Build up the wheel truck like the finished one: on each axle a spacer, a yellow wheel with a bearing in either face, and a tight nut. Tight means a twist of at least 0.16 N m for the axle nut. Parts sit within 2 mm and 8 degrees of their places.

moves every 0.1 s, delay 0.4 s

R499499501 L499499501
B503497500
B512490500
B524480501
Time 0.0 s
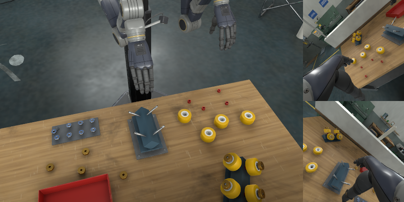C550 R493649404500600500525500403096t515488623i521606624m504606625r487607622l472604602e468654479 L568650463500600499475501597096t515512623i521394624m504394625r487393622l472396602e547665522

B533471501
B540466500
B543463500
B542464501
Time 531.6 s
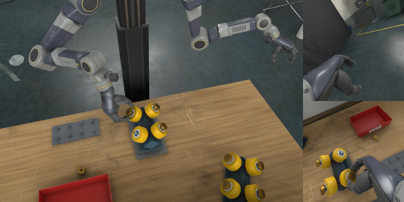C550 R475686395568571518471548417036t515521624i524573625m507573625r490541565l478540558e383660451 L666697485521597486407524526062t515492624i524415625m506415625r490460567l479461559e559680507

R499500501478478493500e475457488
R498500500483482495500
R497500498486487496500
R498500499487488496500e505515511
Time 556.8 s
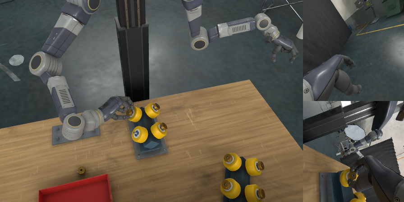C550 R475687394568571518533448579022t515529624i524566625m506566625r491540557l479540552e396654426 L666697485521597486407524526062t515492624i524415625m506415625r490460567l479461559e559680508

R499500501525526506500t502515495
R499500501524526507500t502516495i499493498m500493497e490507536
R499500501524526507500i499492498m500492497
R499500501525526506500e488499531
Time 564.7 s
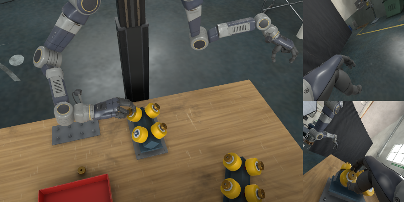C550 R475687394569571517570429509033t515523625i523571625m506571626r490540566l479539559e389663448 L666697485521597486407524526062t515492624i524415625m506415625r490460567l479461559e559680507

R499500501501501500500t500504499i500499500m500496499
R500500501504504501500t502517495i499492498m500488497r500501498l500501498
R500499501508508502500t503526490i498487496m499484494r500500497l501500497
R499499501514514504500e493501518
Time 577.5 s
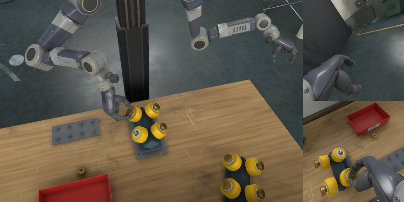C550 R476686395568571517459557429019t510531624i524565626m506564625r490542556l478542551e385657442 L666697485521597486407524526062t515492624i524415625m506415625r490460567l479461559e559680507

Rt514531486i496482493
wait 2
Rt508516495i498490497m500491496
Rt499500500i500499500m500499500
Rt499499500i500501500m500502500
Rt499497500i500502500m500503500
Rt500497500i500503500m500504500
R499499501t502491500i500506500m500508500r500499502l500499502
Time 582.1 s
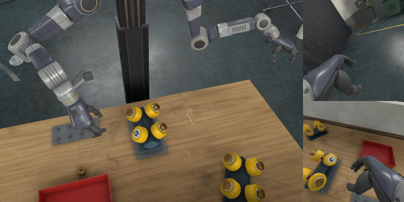C550 R451678374537587533524525406042t515518624i524575626m506575625r490540566l479539559e375643441 L666697485521597486407524526062t515492624i524415625m506415625r490460567l479461559e559680507

R491502489492485502500
R491503490492485502500
R491504490493485502500
R492506490493485502500
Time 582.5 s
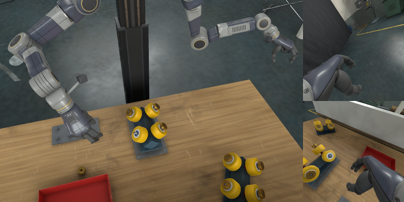C550 R447679369528591531543517411042t515518624i524575626m506575625r490540566l479539559e376643439 L666697485521597486407524526062t515492624i524415625m506415625r490460567l479461559e559680507

R493507490493485502500
R493506490493484502500
R493506490492484502500
R492507490492485502500e505497491
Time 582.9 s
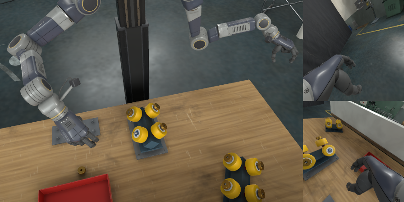C550 R443681363518595525565508424042t515518624i524575626m506575625r490540566l479539559e378642435 L666697485521597486407524526062t515492624i524415625m506415625r490460567l479461559e559680507

R492509490493485502500i500499500m500499500
R492510490493485502500
R492511490493485502500
R493512489492484502500
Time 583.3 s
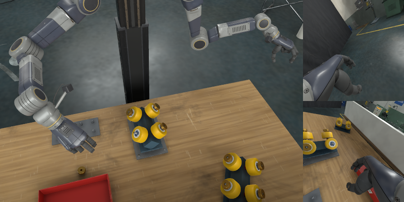C550 R439685358510598518581503441042t515518624i524575626m506575625r490540566l479539559e380642431 L666697485521597486407524526062t515492624i524415625m506415625r490460567l479461559e559680507

R493513489493485502500
R493514492494487502500
R494515493494488502500
R494516494495490501500
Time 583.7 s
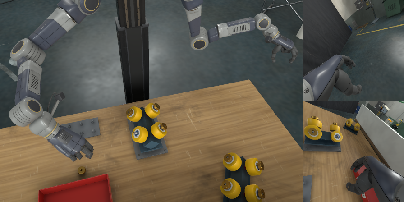C550 R436690352504600509593500462041t515518624i524575626m506575625r490540566l479539559e384642427 L666697485521597486407524526062t515492624i524415625m506415625r490460567l479461559e559680507

R494518495497494501500
R496519496e507502495
R497518498
R499516500
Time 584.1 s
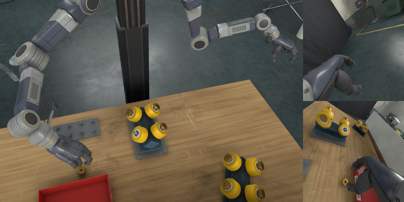C550 R433696348500600501598500478041t515518624i524575626m506575625r490540566l479539559e387642424 L666697485521597486407524526062t515492624i524415625m506415625r490460567l479461559e559680507

R500514502
R499512502
R499509500
R499507500
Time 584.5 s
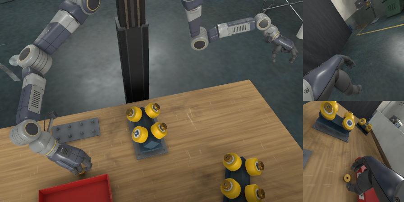C550 R432705346500600500598500482041t515518624i524575626m506575625r490540566l479539559e391644422 L666697485521597486407524526062t515492624i524415625m506415625r490460567l479461559e559680508

R499505501
R500505501
R500503501
R500501501
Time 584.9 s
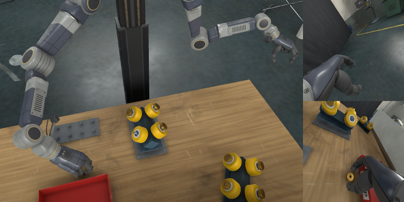C550 R431710346500600500598500481041t515518624i524575626m506575625r490540566l479539559e392646422 L666697485521597486407524526062t515492624i524415625m506415625r490460567l479461559e559680508

hold
hold
hold
hold
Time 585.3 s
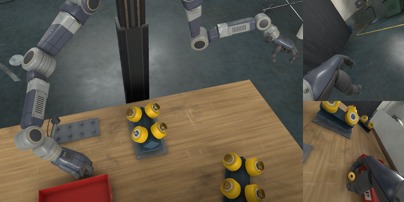C550 R432712346500600500598500481041t515518624i524575626m506575625r490540566l479539559e393647422 L666697485521597486407524526062t515492624i524415625m506415625r490460567l479461559e559680508

hold
hold
R499500501
R499501501
R500502500
R500502500
hold
R499501501
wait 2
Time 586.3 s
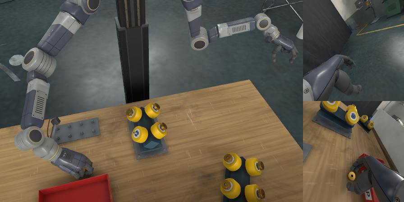C550 R431713346500600500598500481041t515518624i524575626m506575625r490540566l479539559e394647421 L666697485521597486407524526062t515492624i524415625m506415625r490460567l479461559e559680508

hold
Rt500504500i500495500m500496500
Rt500505500i500494500m500495500
Rt500505500i500494500m500495500
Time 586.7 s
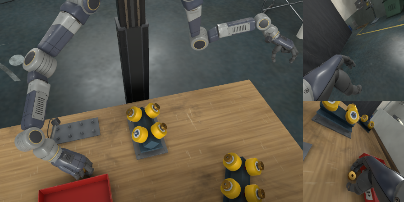C550 R431713346500600500598500481041t515518624i524575626m506575625r490540566l479539559e394647422 L666697485521597486407524526062t515492624i524415625m506415625r490460567l479461559e559680508

Rt500505500i500494500m500495500
Rt500505500i500494500m500495500
Rt500505500i500494500m500495500
Rt500505500i500493500m500495500
Rt500500499i500499500m500495500
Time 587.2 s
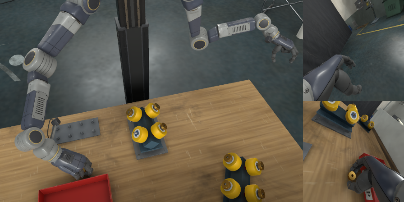C550 R431713346500600500598500481030t515523625i524568626m506569625r490540566l479539559e394647422 L666697485521597486407524526062t515492624i524415625m506415625r490460567l479461559e559680508

Rt501506499i499496499m500498499
R499500501t501513497i499494498m500496498r500501498l500500498
Rt502520495i498491497m500494497r500500497
Ri498490497m500493497l501500497
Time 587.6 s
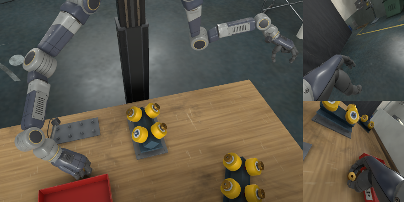C550 R431713346500600500598500481023t515525625i524563626m506564626r490540566l479539559e394647421 L666697485521597486407524526062t515492624i524415625m506415625r490460567l479461559e559680508

Rt502519495i498489497m500492497r500500497
Rr500500497l501501498
Rl500500498
Rr500500497l500500498
